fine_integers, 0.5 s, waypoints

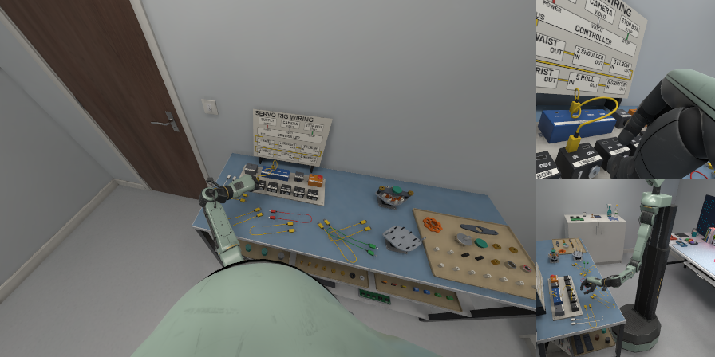R 689 -5 119, 42 -37 -82, 21 -84 49, 7, tips 20 39 148, 21 76 150, 8 53 84, -14 49 78. Base. Head -8 50. Camera 107 -10 854, 64 -9 -76, -13 -99 0
68885,-467,11898,25917,4365,5135,659,2047,3877,14804,2067,7576,15032,776,5316,8438,-1352,4930,7762,0,0,0,-1328,8685

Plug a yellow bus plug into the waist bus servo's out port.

63350,578,11292,22402,11842,-273,664,1987,3815,14856,2063,7504,15028,814,5290,8921,-1356,4866,7899,-2,0,-1,-1307,8692
